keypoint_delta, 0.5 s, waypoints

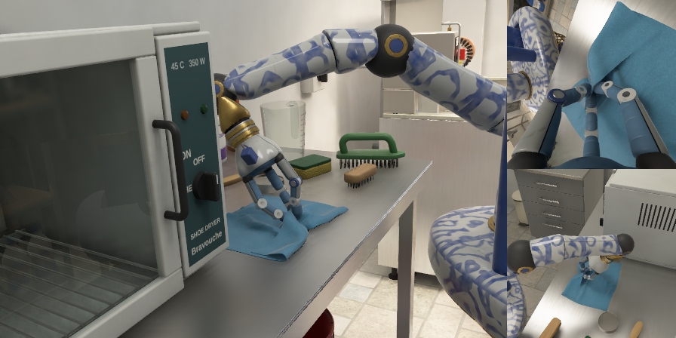R 46 338 827, 49 81 -32, -68 58 44, 4, tips 0 -8 147, 10 6 147, -10 6 147. Camera 374, -2 30 96, 100 7 0

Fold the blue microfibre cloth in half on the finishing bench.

R504497496500500502507495498t500502499i499499500m501499500
